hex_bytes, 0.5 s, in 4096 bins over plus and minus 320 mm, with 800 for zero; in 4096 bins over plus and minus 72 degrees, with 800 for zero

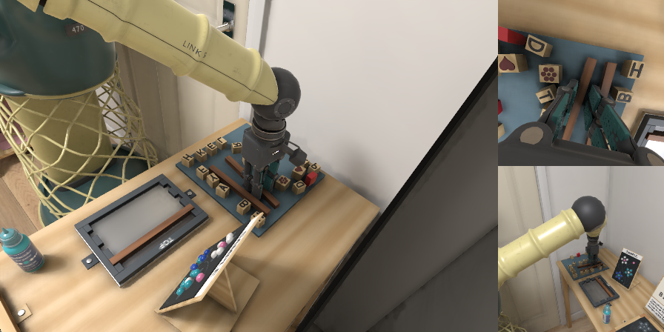R 71 506 442, 0 100 0, -76 0 -65, 22. Camera 536, 7 71 70, 99 -10 0

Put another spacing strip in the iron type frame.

8007FF800800800800ECB
